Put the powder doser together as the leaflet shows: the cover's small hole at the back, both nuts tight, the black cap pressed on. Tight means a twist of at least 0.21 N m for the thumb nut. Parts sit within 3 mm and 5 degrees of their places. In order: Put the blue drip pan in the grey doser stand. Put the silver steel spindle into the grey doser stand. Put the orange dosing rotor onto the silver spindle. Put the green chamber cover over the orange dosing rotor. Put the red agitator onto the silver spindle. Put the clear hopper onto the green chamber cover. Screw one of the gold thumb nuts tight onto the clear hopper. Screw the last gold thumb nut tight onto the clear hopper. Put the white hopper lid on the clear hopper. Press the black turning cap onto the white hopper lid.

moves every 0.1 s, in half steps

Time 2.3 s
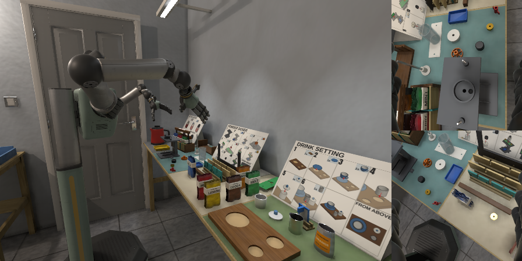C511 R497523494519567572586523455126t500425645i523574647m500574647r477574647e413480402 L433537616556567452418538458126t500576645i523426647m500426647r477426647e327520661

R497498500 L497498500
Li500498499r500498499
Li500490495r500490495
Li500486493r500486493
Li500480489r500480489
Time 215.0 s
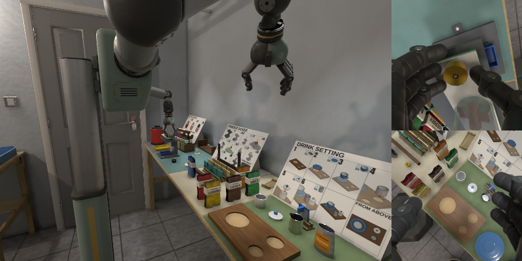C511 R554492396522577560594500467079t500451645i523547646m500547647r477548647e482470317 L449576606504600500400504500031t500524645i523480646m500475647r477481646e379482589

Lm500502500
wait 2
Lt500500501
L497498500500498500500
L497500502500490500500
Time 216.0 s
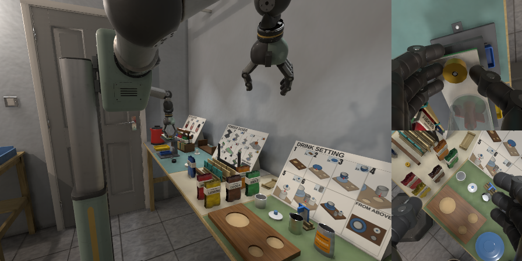C511 R554492396522577560594500467079t500451645i523547646m500547647r477548647e482470317 L449576607504600501400504492029t500524645i523478646m500477647r477478646e379482589

hold
L498502501499498498500
L501502502
L511502504
L522502509
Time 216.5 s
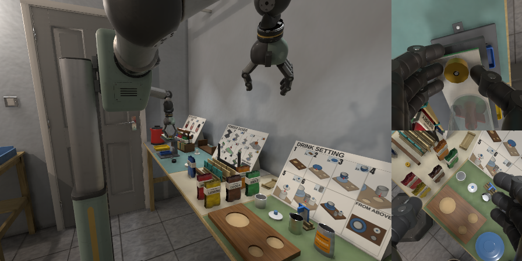C511 R553492396522577560594500467079t500451645i523547646m500547647r477548647e482470317 L450576607504600500401504491030t500525645i523478646m500477647r477478646e380483589

L513502520
L497502532
L473504527t500496500
L454504512t500497500
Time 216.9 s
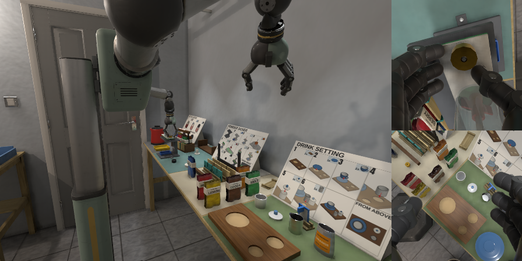C511 R554492396521577560594500467079t500451645i523547646m500547647r477548647e482470317 L450576612504600500401504491029t500524645i523478646m500477647r477478646e381484589

L454504489t500499500
L465504469
L476504451i500510499
L488504437t500502500i500515497
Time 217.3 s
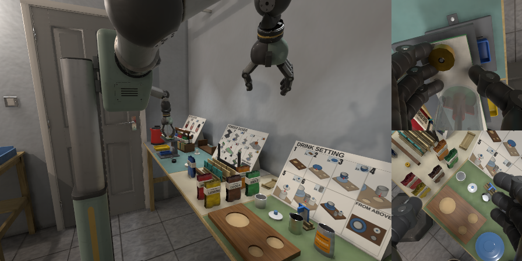C511 R554492397522577560594500467079t500451645i523547646m500547647r477548647e482470317 L445576609506600502401506489036t500522645i523467648m500469648r477478646e376476589

L497504425i500516497m500510498
L505500439i500506498m500517497
L523502451i500499500m500521496
L536500471i500497501m500519496r500501500
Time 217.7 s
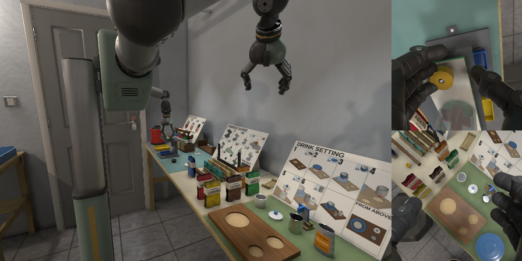C511 R553491398522577560594499467079t500451645i523547646m500547647r477548647e482470318 L447577602505600501401506489031t500524645i523480645m500475647r477473647e376478589

L521498505m500507498
L503498530500500500500m500498501r500504500
L494502532500486500500m500495502r500501500
L493502525500470500500
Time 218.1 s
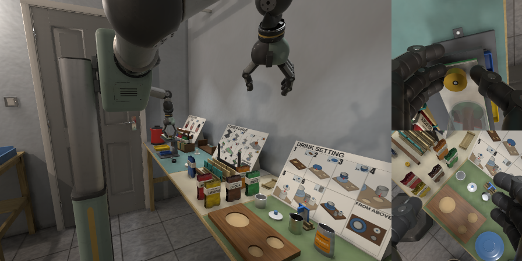C511 R554492395521577561594500467079t500451645i523547646m500547647r477548647e482470317 L450576604505600501401505486026t500524644i523478646m500480646r477478647e379482589

L494500512500462500500
L497500502500460500500t500501501m500499500
L499500498500462500500
L500500497500462500500
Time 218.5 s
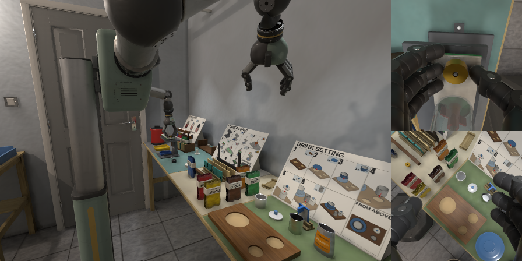C511 R554492396522577560594500467079t500451645i523547646m500547647r477548647e482470317 L450576607504600501409504458029t500524645i523478646m500477647r477478647e379483589

L500500497500460500500
L499500498502464499500
L499500498502478499500
L499500498500492500500
